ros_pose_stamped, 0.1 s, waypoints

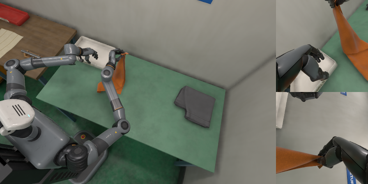R 750 54 295, 92 -22 -32, 35 81 47, 0, tips 17 36 124, 24 52 125, 6 53 125, -13 47 121. L 633 251 183, 6 -6 -100, -99 10 -7, 46, tips 17 -16 124, 26 -78 125, 6 -78 125, -15 -77 121. Base. Camera 198 -420 1162, 39 20 -90, 59 -81 8
right_pose: {position: {x: 0.7502, y: 0.0535, z: 0.2949}, orientation: {x: 0.298, y: 0.757, z: 0.083, w: 0.576}}
right_gripper: {position: 0.0003}
right_thumb: {thumb_x: 0.0173, thumb_y: 0.0360, thumb_z: 0.1239}
right_index: {index_x: 0.0239, index_y: 0.0524, index_z: 0.1254}
right_middle: {middle_x: 0.0056, middle_y: 0.0532, middle_z: 0.1247}
right_ring: {ring_x: -0.0126, ring_y: 0.0475, ring_z: 0.1207}
left_pose: {position: {x: 0.6330, y: 0.2514, z: 0.1830}, orientation: {x: -0.671, y: 0.740, z: -0.042, w: 0.003}}
left_gripper: {position: 0.0456}
left_thumb: {thumb_x: 0.0167, thumb_y: -0.0155, thumb_z: 0.1239}
left_index: {index_x: 0.0263, index_y: -0.0776, index_z: 0.1250}
left_middle: {middle_x: 0.0056, middle_y: -0.0775, middle_z: 0.1245}
left_ring: {ring_x: -0.0153, ring_y: -0.0774, ring_z: 0.1211}
base: {forward: 0.0000, left: 0.0000, turn_left: 0.000}

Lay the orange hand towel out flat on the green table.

right_pose: {position: {x: 0.7658, y: 0.0535, z: 0.2858}, orientation: {x: 0.298, y: 0.756, z: 0.083, w: 0.576}}
right_gripper: {position: 0.0000}
right_thumb: {thumb_x: 0.0202, thumb_y: 0.0659, thumb_z: 0.1103}
right_index: {index_x: 0.0219, index_y: 0.0334, index_z: 0.1165}
right_middle: {middle_x: 0.0056, middle_y: 0.0437, middle_z: 0.1201}
right_ring: {ring_x: -0.0131, ring_y: 0.0479, ring_z: 0.1205}
left_pose: {position: {x: 0.6403, y: 0.2499, z: 0.1799}, orientation: {x: -0.671, y: 0.741, z: -0.024, w: 0.024}}
left_gripper: {position: 0.0447}
left_thumb: {thumb_x: 0.0165, thumb_y: -0.0154, thumb_z: 0.1233}
left_index: {index_x: 0.0264, index_y: -0.0777, index_z: 0.1250}
left_middle: {middle_x: 0.0056, middle_y: -0.0768, middle_z: 0.1241}
left_ring: {ring_x: -0.0153, ring_y: -0.0770, ring_z: 0.1209}
